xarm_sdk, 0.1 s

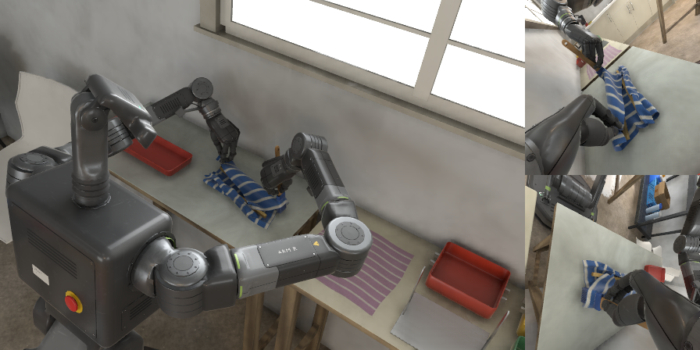R 571 -111 870, 55 13 -83, -65 68 -32, 0, tips 25 43 122, 25 58 126, 6 50 124, -11 44 56, -22 41 50. L 614 127 833, 0 -7 -100, 10 99 -7, 0, tips 13 -46 124, 25 -52 126, 7 -56 128, -10 -43 56, -22 -42 51. Base. Camera -319 -608 1757, 65 41 -64, 58 -81 7
right.set_servo_cartesian([570.9, -110.6, 869.7, -158.7, 27.6, -126.1])
right.set_gripper_position(0)
right.move_thumb(25.2, 42.8, 121.7)
right.move_index(24.5, 58.3, 126.1)
right.move_middle(6.1, 50.4, 124.0)
right.move_ring(-10.5, 43.6, 55.7)
right.move_little(-21.7, 41.5, 50.5)
left.set_servo_cartesian([613.8, 127.3, 832.6, -176.0, 0.4, 174.5])
left.set_gripper_position(0)
left.move_thumb(13.0, -46.0, 123.6)
left.move_index(24.9, -51.7, 126.2)
left.move_middle(7.3, -55.8, 127.8)
left.move_ring(-9.7, -42.5, 56.0)
left.move_little(-21.8, -41.9, 50.9)
base.move(0.0, 0.0, 0.0)

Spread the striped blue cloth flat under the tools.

right.set_servo_cartesian([570.9, -111.6, 864.3, -158.7, 27.5, -126.1])
right.move_thumb(21.1, 73.8, 102.7)
right.move_index(19.5, 36.3, 116.1)
right.move_middle(4.7, 37.3, 115.9)
right.move_ring(-10.7, 43.6, 55.3)
right.move_little(-21.2, 41.4, 50.7)
left.set_servo_cartesian([613.8, 127.4, 832.7, -176.0, 0.4, 174.5])
left.move_thumb(20.4, -83.2, 100.7)
left.move_index(16.8, -28.1, 114.3)
left.move_middle(3.5, -30.2, 112.2)
left.move_ring(-9.9, -42.3, 55.9)
left.move_little(-21.5, -41.9, 50.8)
base.move(0.0, -0.1, 0.0)
